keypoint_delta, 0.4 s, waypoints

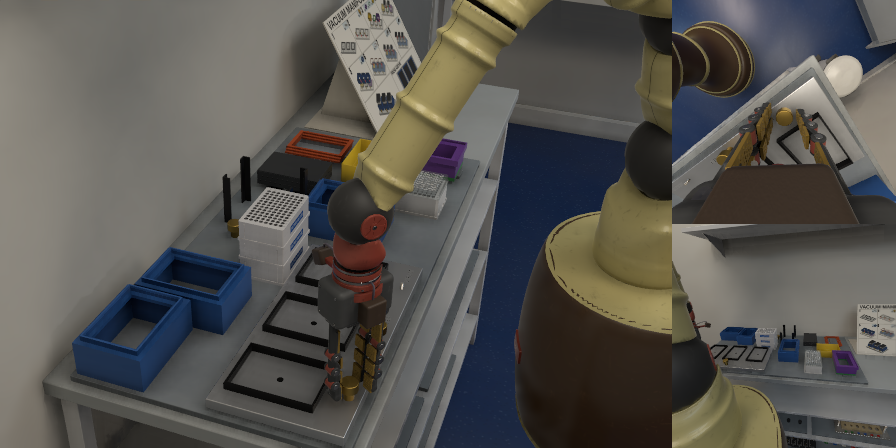R 45 824 896, -1 100 0, -81 -1 -58, 39. Base. Camera 1752, 2 53 85, 100 -3 0

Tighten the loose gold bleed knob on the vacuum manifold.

R499501499487500491516500512 B500500500
